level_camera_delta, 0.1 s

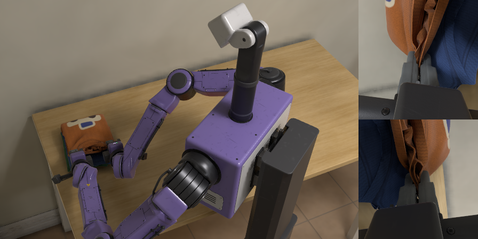R -215 1401 1279, -34 41 85, -15 -91 38, 8. L -339 1400 1229, -33 41 85, 15 91 -38, 7. Base. Camera 1466, 2 70 71, 100 -3 0

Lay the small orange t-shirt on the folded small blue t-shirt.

R501500497500500500497 L501500497500500500497 B500500500
